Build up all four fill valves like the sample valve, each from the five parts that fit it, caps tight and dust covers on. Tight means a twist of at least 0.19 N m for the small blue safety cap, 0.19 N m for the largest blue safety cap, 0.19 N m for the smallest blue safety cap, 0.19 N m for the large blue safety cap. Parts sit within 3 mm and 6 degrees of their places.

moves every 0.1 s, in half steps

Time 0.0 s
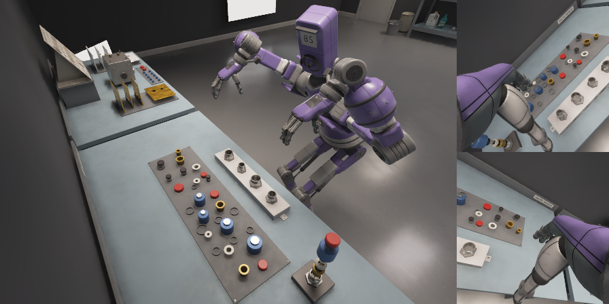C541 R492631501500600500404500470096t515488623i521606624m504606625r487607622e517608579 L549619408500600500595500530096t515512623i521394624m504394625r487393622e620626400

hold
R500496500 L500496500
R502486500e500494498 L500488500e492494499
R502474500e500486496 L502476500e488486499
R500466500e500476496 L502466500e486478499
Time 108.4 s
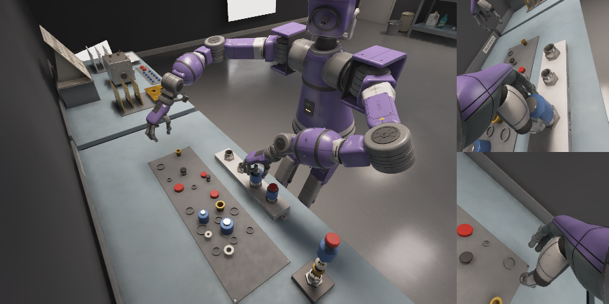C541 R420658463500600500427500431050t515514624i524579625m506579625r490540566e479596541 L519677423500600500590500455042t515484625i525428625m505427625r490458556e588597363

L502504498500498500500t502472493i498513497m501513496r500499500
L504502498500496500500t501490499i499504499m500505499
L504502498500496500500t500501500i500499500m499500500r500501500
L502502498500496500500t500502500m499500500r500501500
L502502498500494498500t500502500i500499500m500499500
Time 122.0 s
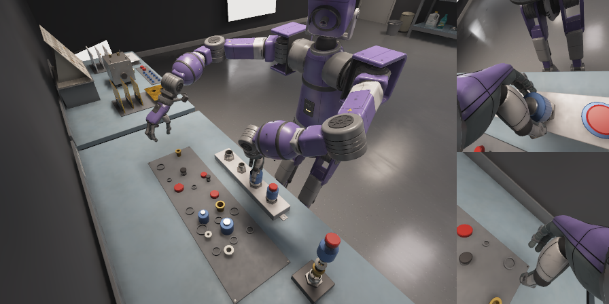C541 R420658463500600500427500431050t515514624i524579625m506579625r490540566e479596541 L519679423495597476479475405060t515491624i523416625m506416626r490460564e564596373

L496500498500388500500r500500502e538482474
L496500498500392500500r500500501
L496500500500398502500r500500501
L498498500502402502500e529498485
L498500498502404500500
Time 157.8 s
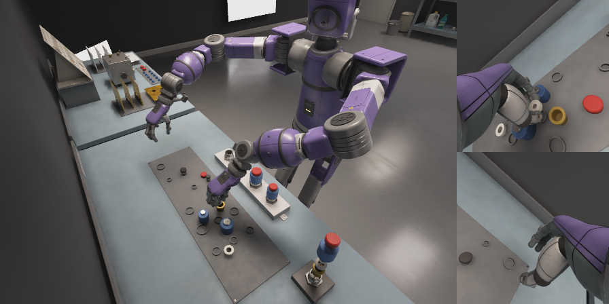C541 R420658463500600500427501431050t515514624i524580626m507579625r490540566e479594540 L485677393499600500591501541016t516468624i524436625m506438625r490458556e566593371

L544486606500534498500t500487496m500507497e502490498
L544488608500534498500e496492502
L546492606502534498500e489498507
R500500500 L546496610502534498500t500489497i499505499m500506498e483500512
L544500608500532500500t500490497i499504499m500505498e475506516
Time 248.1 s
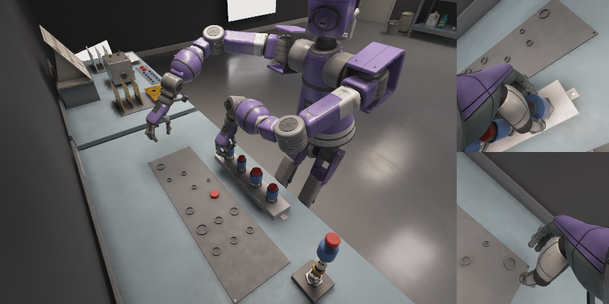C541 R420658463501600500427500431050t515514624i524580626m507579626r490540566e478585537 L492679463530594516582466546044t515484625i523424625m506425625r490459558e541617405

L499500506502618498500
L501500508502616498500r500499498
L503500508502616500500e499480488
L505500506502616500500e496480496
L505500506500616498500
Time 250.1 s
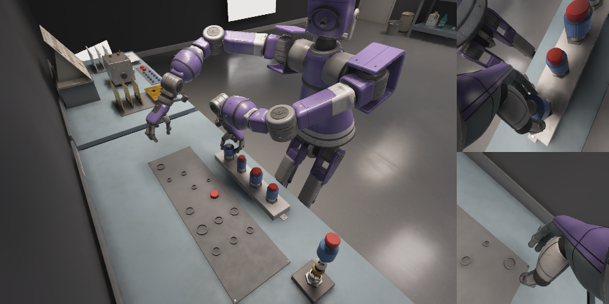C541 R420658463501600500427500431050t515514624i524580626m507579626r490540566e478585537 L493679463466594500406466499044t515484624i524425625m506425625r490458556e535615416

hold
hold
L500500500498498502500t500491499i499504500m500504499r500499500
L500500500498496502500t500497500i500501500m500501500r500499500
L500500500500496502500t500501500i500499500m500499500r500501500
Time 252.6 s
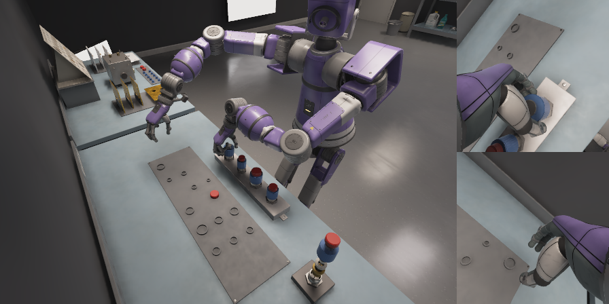C541 R420658463501600500427500431050t515514624i524580626m507579626r490540566e478585537 L492679463534594508591465522055t515488625i524419625m506418625r490460566e548632408

L504500496498394500500e486494523
L506502497498394500500e469464513
L506500497498394500500e465452509
L506500497500404498500e471458511
L504498498500424500500e477464512
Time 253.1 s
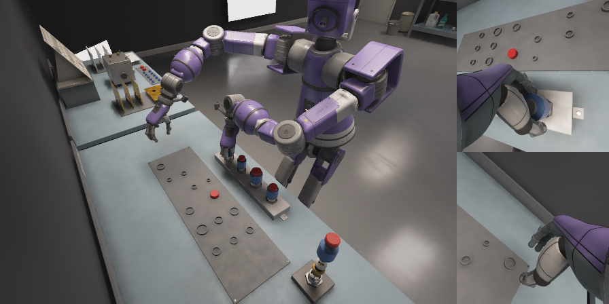C541 R420659463501600500427501431050t515514624i524580626m507579626r490540566e478585537 L492680463509594533525466591055t515488625i524419625m506418625r490460566e542625412

L502498498500456500500
hold
hold
hold
Lt500497500i500503500m500503500
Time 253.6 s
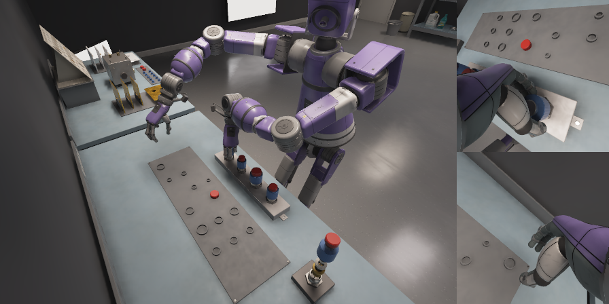C541 R420658463501600500427500431050t515514624i524580626m507579626r490540566e478585537 L492679463503594534507466594055t515488625i524419625m506418625r490460566e540623413

L500500500500502500500t500492500i500509500m500508500
L500500500500504500500t500488500i500512500m500512500
L500500500500504500500t500493500i500512500m500512500
L500500500500504500500t500498499i499501499m500500499
L500502502500508500500t501492498i499501499m500501498r500500499
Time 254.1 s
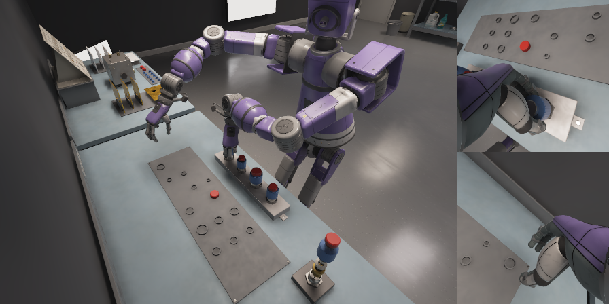C541 R420658463501600500427500431050t515514624i524580626m507579626r490540566e478585537 L492679462504594533511466594046t515485625i524425626m506425626r490460566e540623412

L498502504500520500500t501487498i499503499m500502498r500500497
L498500502500536500500i499506500m500504499
L496500500502554500500i499507499m500505499r500500497e498478478
L494500501502572500500t500490499r500500497
L494500503502592498500e510494473
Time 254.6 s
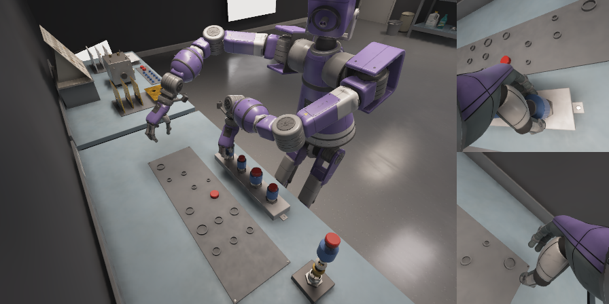C541 R420658463501600500427500431050t515514624i524580626m507579626r490540566e478585537 L492680463519594528553466578044t515484624i523424625m506425625r490460561e540619409

L494500505500608498500i500506499r500500497
L497500506502614500500
L499500508502618500500t499489498r500499497
L499500508502618500500e502476478
L501500508500620500500e499474484
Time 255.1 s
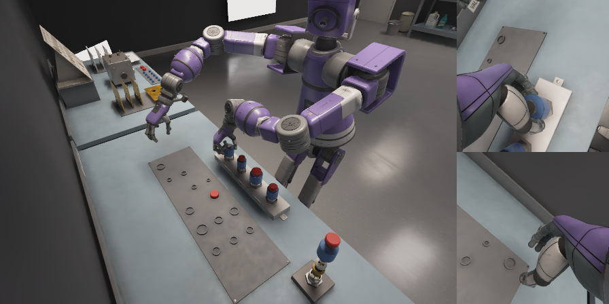C541 R420658463501600500427500431050t515514624i524580626m507579626r490540566e478585537 L492680463534594500594466501044t514483624i524424625m506424625r490459557e542615402

L503500506500618498500t501489499r500499499e497480492
L505500506500616498500
L505500506500618498500
L506500503500618498500r500499499
L506500503500618498500
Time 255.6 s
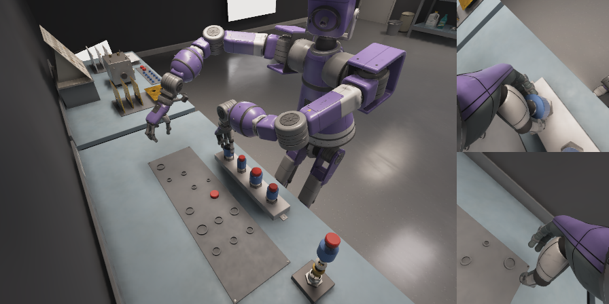C541 R420658463501600500427500431050t515514624i524580626m507579626r490540566e478585537 L492680464512594468535466413044t515483624i524424625m506424625r490457556e540612403

L508500501500618498500e490514527
L508500499500618500500e493524533
L508500497500618500500e491524537
L508500497498616500500
L506500495498616500500
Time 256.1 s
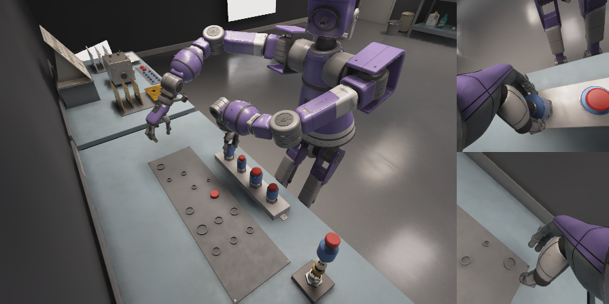C541 R420659463501600500427500431050t515514624i524580626m507579626r490540566e478585537 L493680464477594475439466429044t515483624i524424625m506424625r490457556e538616410

L503500494498618500500e487498533
L503500494498614500500
L501500494498598500500
L502500496498578500500
L500500496498546500500
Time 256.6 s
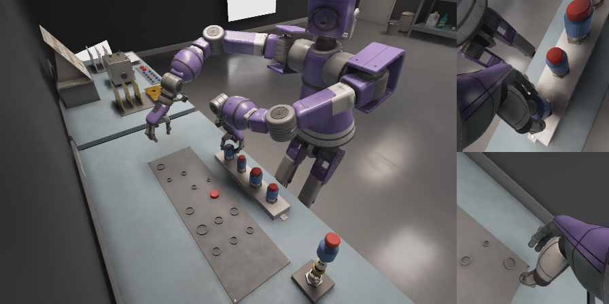C541 R420658463501600500427500431050t515514624i524580626m507579626r490540566e478585537 L493680463466594501406466503044t515483625i524424625m506425625r490457556e536614416

hold
L500500500
hold
Lt499492499i499504500m501503499
Lt500497500i500501500m500501500
L500500500500496502500t500501500i500499500m500499500
Lt500501500i500499500m500499500
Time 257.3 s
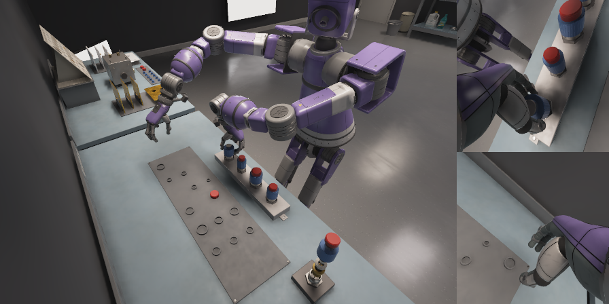C541 R420658463501600500427500431050t515514624i524580626m507579626r490540566e478585537 L493680463466594501406466505046t515484625i524423625m506424625r490457556e535614417

L500500500500490500500t500502500i500498500m500498500
L500500502500466500500t500502500i500498500m500497500
L500500504500440500500t500504500i500496500m500496500
L498500504500416502500
L497500506500398502500t500502500m500498500r500501503
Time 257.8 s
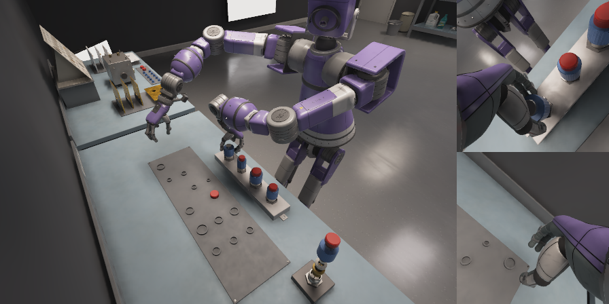C541 R420658463501600500427500431050t515514624i524580626m507579626r490540566e478585537 L493680463468594487412466467054t514489625i524419625m506419625r490457556e537617415

L495500507500388500500t501500500r500502506e514514477
L494500505500390500500r500502508
L494500503500388500500t500499500
L494500503502390502500r500501504
L494500501500388502500
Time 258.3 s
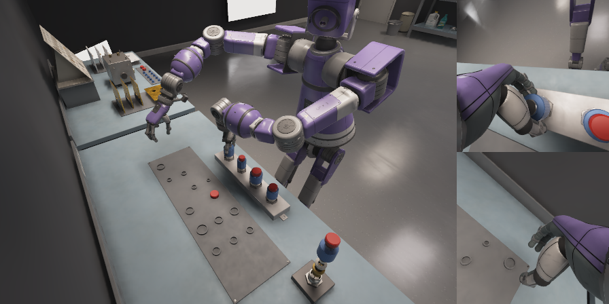C541 R420658463501600500427500431050t515514624i524580626m507579626r490540566e478585537 L492680464494594466484465408055t515488625i524419625m506418625r490460564e541621409

L494500499500390500500e518510472
L494500499502388500500r500500501
L496500496500390500500
L496500496500388500500
L495500494500390502500
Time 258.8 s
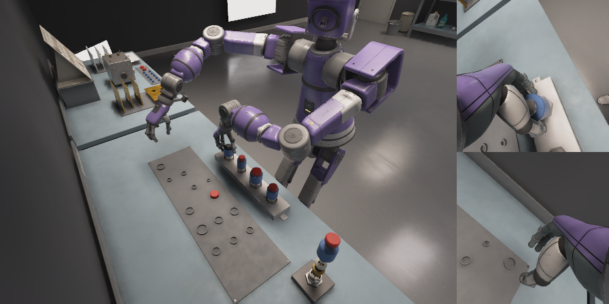C541 R420658463501600500427500431050t515514624i524580626m507579626r490540566e478585537 L492680463527594477572465440055t515488625i524419625m506418625r490460566e545625404

L497502494500390502500
L499500494500390500500
L500500496500390500500e504520520
L502500496500388500500
L502500496498390500500e499520532
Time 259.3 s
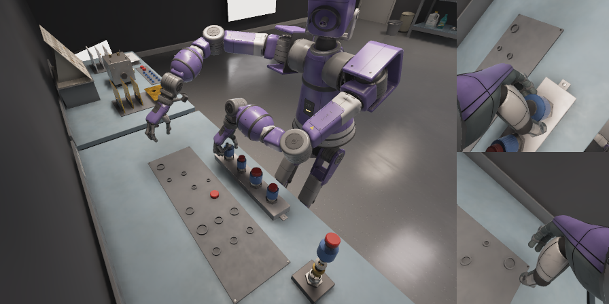C541 R420658463500600500427500431050t515514624i524580626m507579626r490540566e478585537 L492680463532594512589466531055t515488625i524419625m506418625r490460566e548632407

L506502495500390500500e484496524
L506500495500390500500e471468515
L506500495498392498500e467456513
L506500497498406498500e469458515
L504500500500424500500e477466512
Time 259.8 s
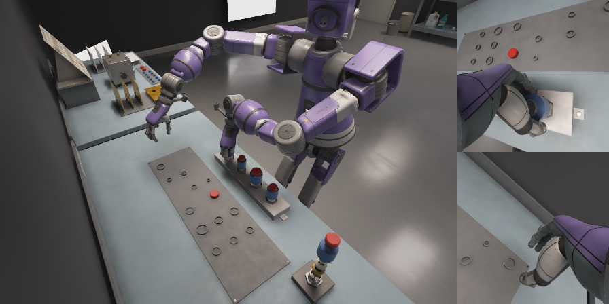C541 R420658463501600500427500431050t515514624i524580626m507579626r490540566e478585537 L492680463509594533524466591055t515488625i524419625m506418625r490460566e542626412

L502500500500456500500
L502500500500484500500
hold
hold
L498498500500502498500t500497500i500503500m500503500
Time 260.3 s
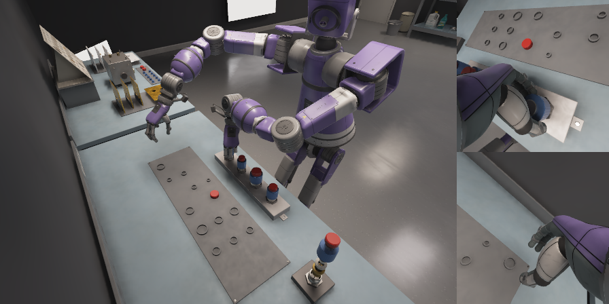C541 R420658463501600500427500431050t515514624i524580626m507579626r490540566e478585537 L492680463502594534506466594055t515488625i524419625m506418625r490460566e541624413

L498500500500504500500t500495500i500505500m500505500
L500500500500504500500i500505500
L500500500500504500500t500495500i500505500m501505500
Lt500501500i500501500m501505500
L500500500500502500500t500500499m501500500
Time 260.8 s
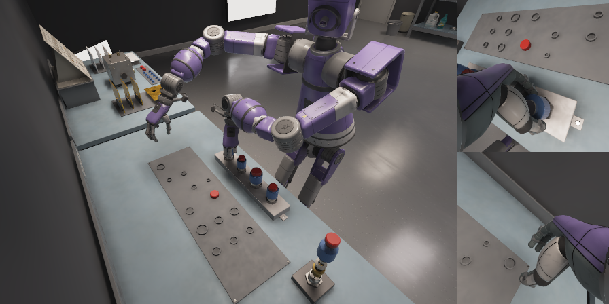C541 R420658463501600500427500431050t515514624i524580626m507579626r490540566e478585537 L492680463503594534508466594046t515485625i524423626m506424626r490460566e540623413

L500500500500504500500t501486498i499507499m500505498r500500499
L500500502500508500500t502473494i498513497m499511496r500500497
L498500500500520500500t502465490i498517496m499516495
L498500500502536500500t502467491i498517496r500500497e497484484
L496500500502554500500t502467490i499518496m500518494r500500497
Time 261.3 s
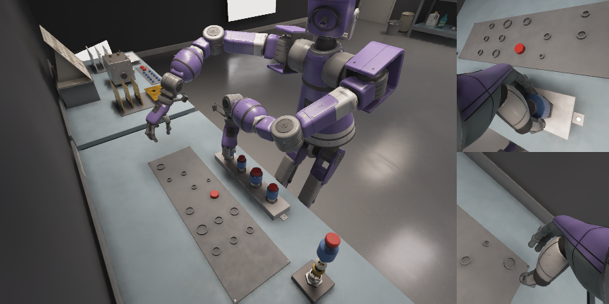C541 R420658463501600500427500431050t515514624i524580626m507579626r490540566e478585537 L492680463508594532523467592043t516482624i523425625m506424625r490460563e540621411

L496500502502570500500r500500497
L494500503502590498500r500500497e512494473
L494500505504604498500
L496500504504612498500r500499497
L497500506502614498500
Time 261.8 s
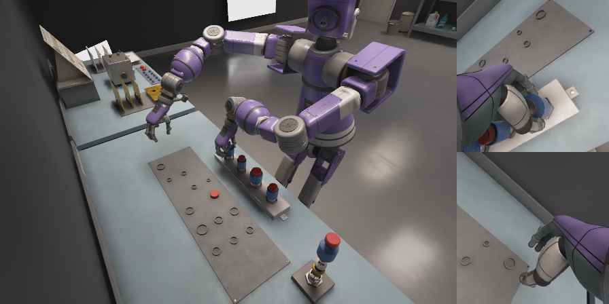C541 R420658463501600500427500431050t515514624i524580626m507579626r490540566e478585537 L492680463530594514584467543043t515482624i524425625m506424625r490460558e542618405

L499500506502614498500
L501500508502616498500r500499499e500476482
L503500506502614496500e497476490
L503500506502612496500
L505500506500614496500r500498499
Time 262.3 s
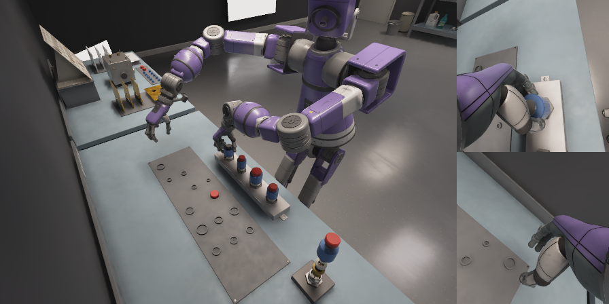C541 R420658463501600500427500431050t515514624i524580626m507579626r490540566e478585537 L492680463527594481578467447043t515482624i525425625m506424625r490458556e542613401

L507500505500612496500
L506500503498616496500
L506500501498614498500e487510529
L508500501496616498500e491532537
L508500499496612498500e490526539
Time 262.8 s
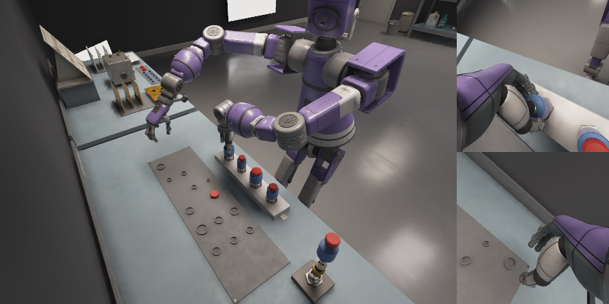C541 R420659463501600500427500431050t515514624i524580626m507579626r490540566e478585537 L492680464497594467493467406043t515482624i525425625m506424625r490456556e540616406

L506500499496598498500
L506500497496586498500
L504500498496578500500
L504500498496574500500
L504498496496570502500
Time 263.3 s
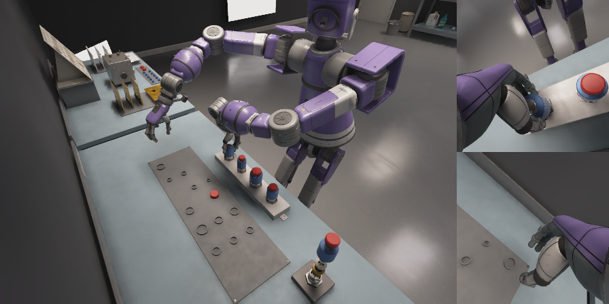C541 R420658463501600500427500431050t515514624i524580626m507579626r490540566e478585537 L492680464475595480428468439042t517482624i525425625m506425625r490456556e537616413

L504498496496566502500e495502516
L504500496496560502500
L504500496494554503500t497467490
L501498494494550503500
L501500494496544502500t493467490m502516495
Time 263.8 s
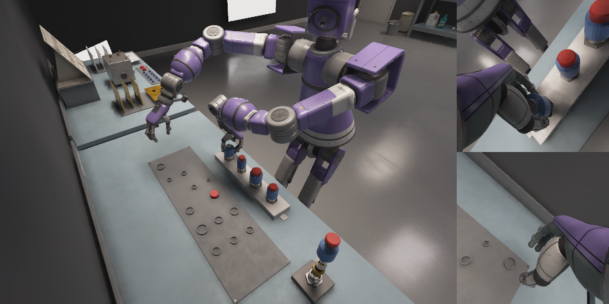C541 R420659463501600500427500431050t515514624i524580626m507579626r490540566e478585537 L493680464467594496407467482041t523482624i524425625m504426625r490456556e536616416

L501500492496538502500
L501498490494532505500t491467490m502514495
L499500494494520505500
Lt489466490
hold
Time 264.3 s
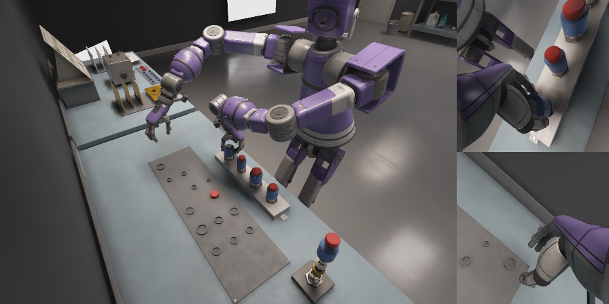C541 R420658463501600500427500431050t515514624i524580626m507579626r490540566e478585537 L493680463468595502405468502041t522482624i524426625m504427625r490456556e535615417

Lt487467490m502515495
L500500498t496475494i499513498m502512497
L500500498496506504500t496491499i500504500m501504499
Lt500501500i500499500m500499500
L500500498498506504500i500499500
Lt500501500i500498500m500498500
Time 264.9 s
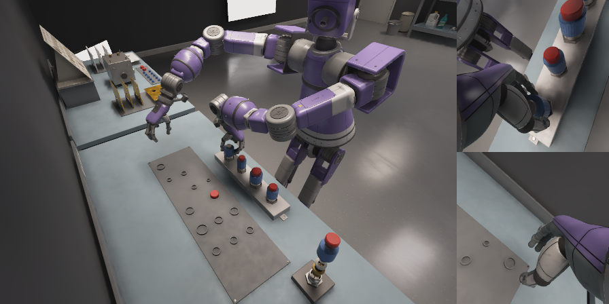C541 R420658463501600500427500431050t515514624i524580626m507579626r490540566e478585537 L493680463467594502406467505045t523484624i524424625m504425625r490456556e535615417

Lt500502500i500498500m500498500
Lt498506500i500494500m500494500r500501502
L500500500498498500500t495505500m501494500r500501505
L498498500500494498500t494502500i500497500m502496500r500501505
L496484502500478482500t495499500i500501500r500501505
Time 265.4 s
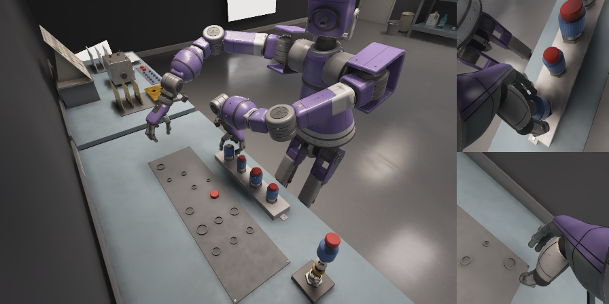C541 R420658463501600500427500431050t515514624i524580626m507579626r490540566e478585537 L493680463466594501406466504056t519489624i524418625m505419625r490458560e535615417

L494470503503456464500i500501500r500501505
L492460501510432455500t498499500r500502504
L494456499514410459500r500501503e493486507
L493456489510402477500e509486447
L490458475503400492500r500500501e529496401
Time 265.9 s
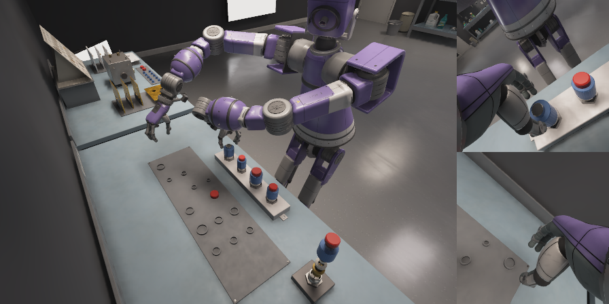C541 R420658463501600500427500431050t515514624i524580626m507579626r490540566e478585537 L492670463499600499419499441054t515488624i524419625m506418625r490459566e534612419

L490472459502400500500e546508383
L485488445502398502500e560514384
L480504434502398502500e567516393
L479518426502400500500e572522407
L476528418500400502500e575526421
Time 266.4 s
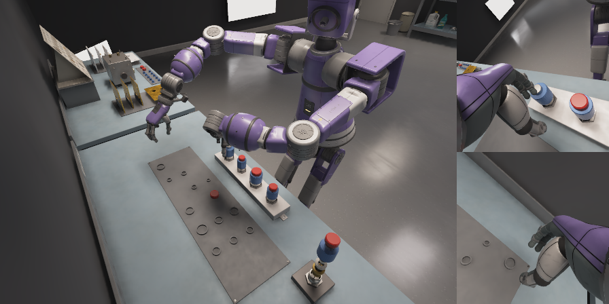C541 R420659463501600500427501431050t515514624i524580626m507579626r490540566e478585537 L488668448501600499499499400054t515488624i524419625m506418625r490460566e549615392

L474534410500400502500e576522433
L473546404500400502500e570518447
L471556400500402502500e561516460
R500500500 L471562400500400502500
L476564412500404502500
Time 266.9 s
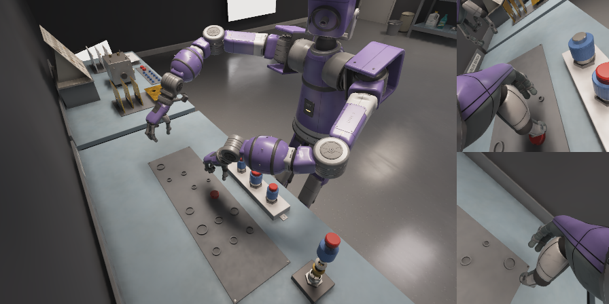C541 R420658463501600500427500431050t515514624i524580626m507579626r490540566e478585537 L480681422502600500579499439054t515488624i524419625m506418625r490460566e565620379

L482554437498420504500
L489538467498444504500
L495522484498468502500
hold
hold
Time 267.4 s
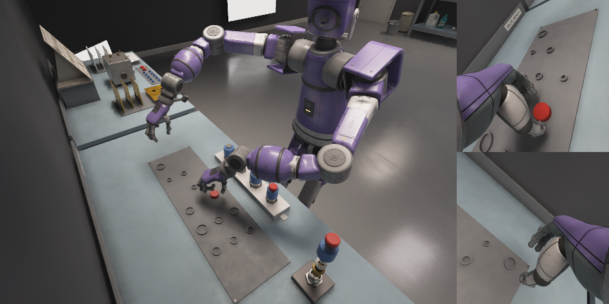C541 R420658463501600500427500431050t515514624i524580626m507579626r490540566e478585537 L477689413500600500598500481054t515488624i524419625m506418625r490460566e568626380

hold
hold
hold
L500516502t500495500i500505500m500505500
L502532502
L502530502t500495500i500505500m500505500
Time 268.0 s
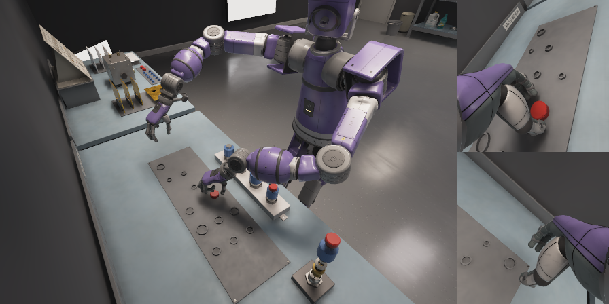C541 R420658463501600500427500431050t515514624i524580626m507579626r490540566e478585537 L477693413500600500598500480047t515485624i524423625m506422625r490460566e568627381

L500516500t500496500i500505500m500504500
Lt500496500i500505500m500504500
Lt500496500i500505500m500504500
Lt500496500i500505500m500504500
Lt500496500i500505500m500504500
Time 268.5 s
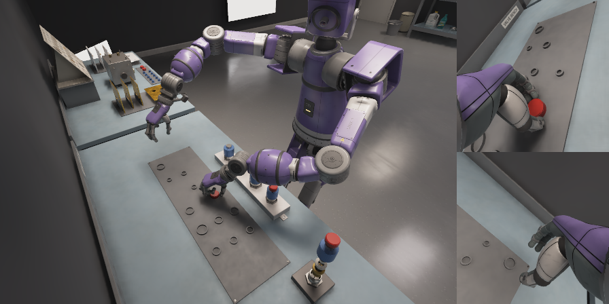C541 R420658463501600500427500431050t515514624i524580626m507579626r490540566e478585537 L477695413500600500598500480034t515479625i524430625m506429625r490460566e568628381

Lt500495500i500505500m500504500
Lt499500500i499500500m500504500
Lt500498499i500501499m501500500
Lt501489498i499505499m500503499r500500499
Lt502480495i499509498m500506497r500500497
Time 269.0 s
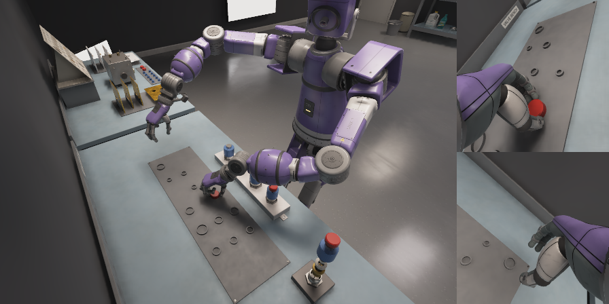C541 R420658463501600500427500431050t515514624i524580626m507579626r490540566e478585537 L477695413500600500598500480031t515477624i524432625m507431625r490460566e568628381

L500498500t501483496m499507497
L500486500t501484496i499510498m500508498r500500497
L500472504t501484496m500508498r500500497
L507458530500502500500t501483496r500500497
L515448559500504500500r500500497e495484492
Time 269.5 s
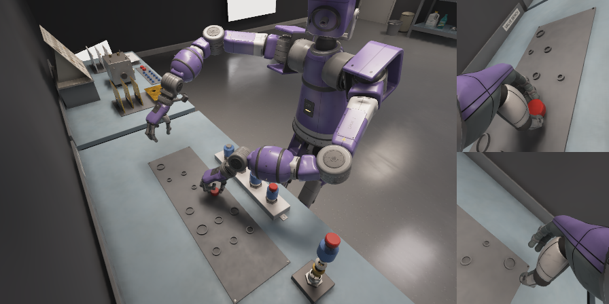C541 R420658463501600500427500431050t515514624i524580626m507579626r490540566e478585537 L477691414500600500598500480029t515476624i524433626m506431625r490459561e569627380

L523442580500504500500t502482495i498510497m500509497r500499497
L526444588500504498500t502480495i498511497m499510497
L527442594500504498500t503477493i498512496m499511496r500499498
L529446598500506500500r500499498
L529450598500506500500
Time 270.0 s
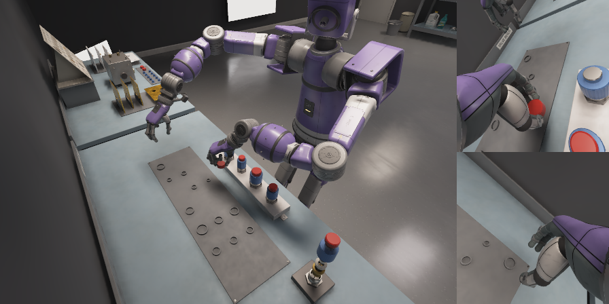C541 R420658463501600500427500431050t515514624i524580626m507579626r490540566e478585537 L484675436500600499597500476028t515476624i524433625m505432625r490458557e564625382

L529454596r500499499e461494530
L527464596500504498500e457496536
L524478586500506500500e463502538
L518498561
L509512529
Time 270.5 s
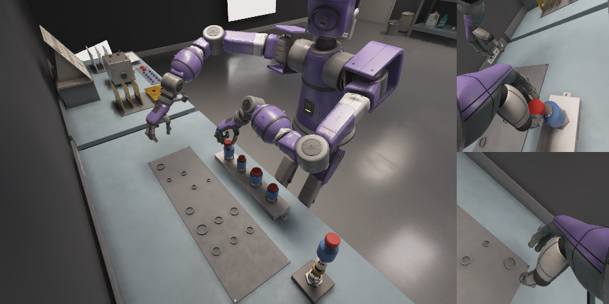C541 R420658463501600500427500431050t515514624i524580626m507579626r490540566e478585537 L491667462499600499596500472028t516475624i524433625m505432625r490457556e555625391

L505512512
hold
hold
hold
L500506502498500500500t501478494
L500514504496500502500
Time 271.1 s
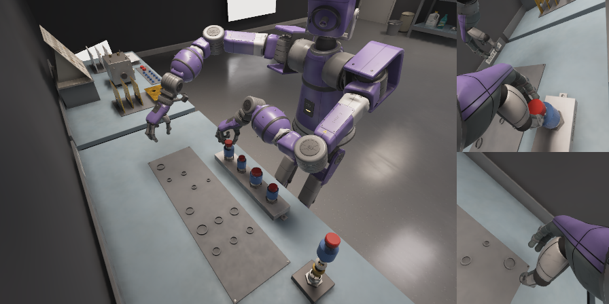C541 R420658463501600500427500431050t515514624i524580626m507579626r490540566e478585537 L492668463499600499596500472028t515475624i524433625m505432625r490457556e555627392

L500516504496500502500
L500514500
L500516498
L500518498
L500518500
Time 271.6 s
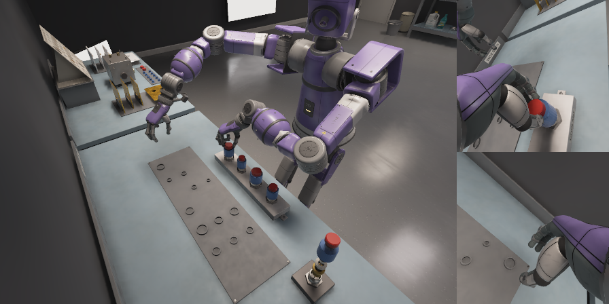C541 R420658463501600500427500431050t515514624i524580626m507579626r490540566e478585537 L492673464498600497596501472028t515476624i524434625m505432625r490457556e556629393

L500516500
L500516500
hold
L500506498
L500500498
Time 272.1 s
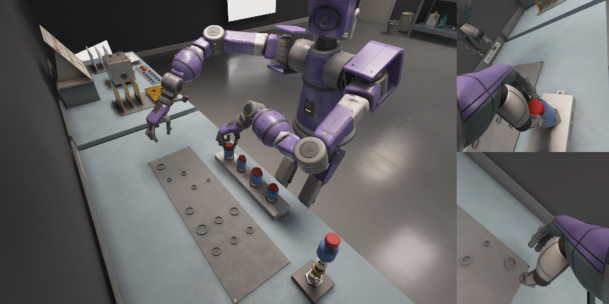C541 R421659463501600500427500431050t515514624i524580626m507579626r490540566e478585537 L492673464498600498596501472027t515476624i524435625m505433624r490457556e556629393

L500494498
L500490498
hold
hold
hold
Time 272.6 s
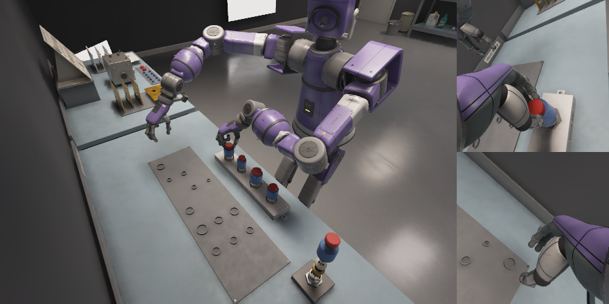C541 R420658463501600500427500431050t515514624i524580626m507579626r490540566e478585538 L492673464499600497596500472028t515476624i524434625m505432625r490457556e556629393

hold
L498494500500502500500t501483495i498508498m501508497
Lt500494499i499503499m500503499
L500492500500504502500t500501500i500499500m500499500
L500494500t500501500i500499500m499499500
Lt500501500i500498500m500498500
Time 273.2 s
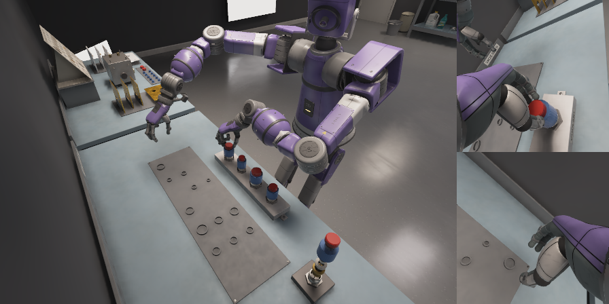C541 R420658463500600500427500431050t515514624i524580626m507579626r490540566e478585537 L492672464498600497595501470032t516478625i524432625m505431625r490457556e556629393

L500500500500498498500t500501500i500498500m500497500
Lt500504500i500494500m500494500r500501501
L500500500500496500500t500510499i500489500m500489500r500501505
L500488498502496500500t500513500i500485500m501486500r500501505
L501472490504496498500t500513500i500486500m501487500r500501506
